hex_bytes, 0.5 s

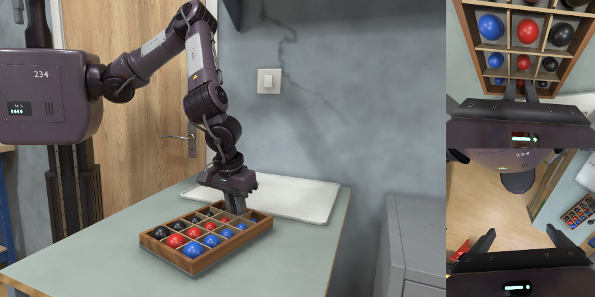R -500 -134 699, 0 100 0, 99 0 10, 110. L 36 307 692, 16 97 20, -75 -1 66, 18. Base. Camera 336, 0 21 98, 100 -1 0

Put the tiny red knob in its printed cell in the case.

8008008008008008000007FA80680580F7EB7FCB35800800800
